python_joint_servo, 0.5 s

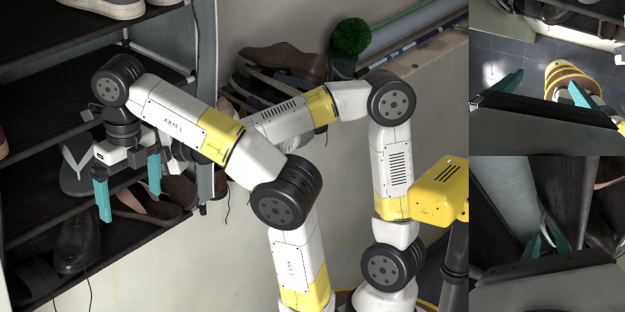R joints -10 9 42 110 79 -33 15, 591 205 268, 89 37 -28, -30 -2 -95, 33. L joints 3 -4 -15 69 -10 112 -23, 373 356 320, 0 0 -100, 0 -100 0, 110. Camera -590 1046 1189, 59 -59 -55, -71 -70 0
right.servo_j([-0.176, 0.157, 0.737, 1.912, 1.381, -0.573, 0.259])
right.gripper.move(0.033)
left.servo_j([0.060, -0.074, -0.268, 1.208, -0.183, 1.947, -0.400])
left.gripper.move(0.110)

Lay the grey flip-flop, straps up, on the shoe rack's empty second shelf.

right.servo_j([-0.168, -0.110, 0.734, 2.122, 1.512, -0.489, 0.293])
right.gripper.move(0.055)
left.servo_j([0.059, -0.072, -0.267, 1.208, -0.183, 1.946, -0.399])
